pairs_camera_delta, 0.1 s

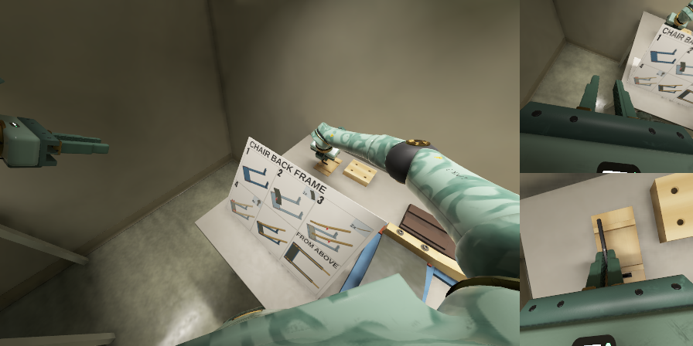R 303 -73 806, 34 30 89, 72 52 -45, 6. L -354 -60 377, 41 -5 91, 83 43 -35, 24. Base. Head -14 49. Camera 607, 0 -66 -75

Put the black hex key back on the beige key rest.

R: position x=+3 y=+3 z=+4 rotation rx=+0.5 ry=+0.2 rz=+0.4 grip=-6 | L: position x=+0 y=+0 z=+0 | head pan=-0.1 tilt=+0.0
